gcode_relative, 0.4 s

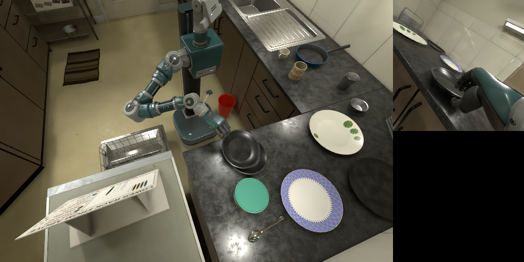R 524 -81 938, 47 26 -85, 76 37 53, 24, tips 14 27 124, 21 67 125, 4 67 125, -12 68 122, -28 69 110. Base. Camera 861 -383 1729, -44 20 -88, 40 92 1

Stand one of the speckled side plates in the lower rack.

G91 G1 X21.6 Y11.5 Z-23.1 A0.0 B0.0 C0.0 S24.3
